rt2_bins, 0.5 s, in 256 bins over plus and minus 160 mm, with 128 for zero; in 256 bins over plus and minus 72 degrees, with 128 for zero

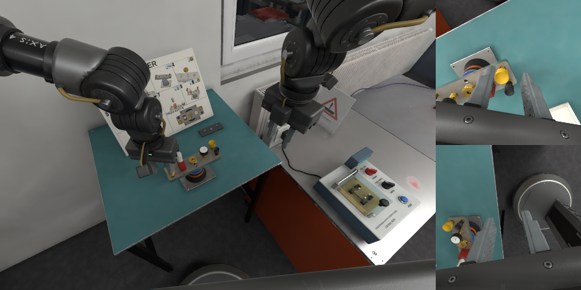R 419 -183 271, 0 0 -100, -82 -57 0, 36. L 421 123 163, 1 0 -100, 21 98 0, 36. Base. Camera 127 -7 621, 63 -5 -78, -9 -100 0

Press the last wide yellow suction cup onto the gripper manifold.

0 128 128 128 128 128 128 172 82 152 154 128 128 128 172 128 128 128
